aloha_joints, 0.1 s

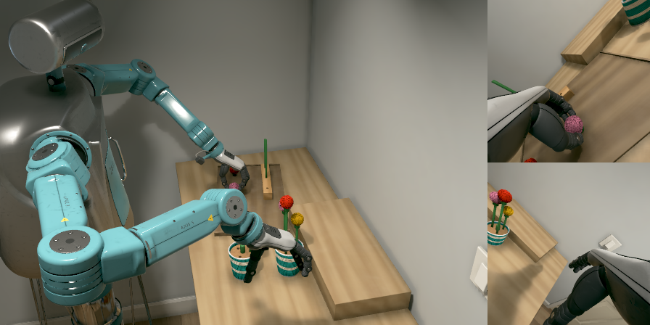R joints 112 87 -114 119 66 -55 40, 436 -402 1123, 0 0 -100, 100 0 0, 96, tips 15 -12 123, 21 106 124, 4 106 125. L joints 72 55 -110 92 31 -28 66, 490 300 892, 0 0 -100, -98 21 0, 30, tips 15 -22 124, 24 -67 125, 6 -67 126. Torso joints 439. Base. Camera 212 -1170 1849, 18 85 -50, 97 -22 -3
[1.250, 0.957, -1.925, 1.601, 0.545, -0.488, 1.148, 0.31, 0.015, -0.022, 0.124, 0.024, -0.067, 0.125, 0.006, -0.067, 0.126, 1.946, 1.514, -1.984, 2.076, 1.146, -0.959, 0.701, 1.00, 0.015, -0.012, 0.123, 0.021, 0.106, 0.124, 0.004, 0.106, 0.125, 0.439, 0.000, 0.000, 0.000]

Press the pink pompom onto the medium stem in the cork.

[1.376, 1.005, -1.986, 1.668, 0.655, -0.513, 1.086, 0.13, 0.016, -0.038, 0.121, 0.023, -0.063, 0.124, 0.006, -0.060, 0.124, 1.953, 1.516, -1.979, 2.078, 1.153, -0.968, 0.696, 1.00, 0.015, -0.012, 0.123, 0.021, 0.106, 0.124, 0.004, 0.106, 0.125, 0.436, 0.000, 0.000, 0.000]
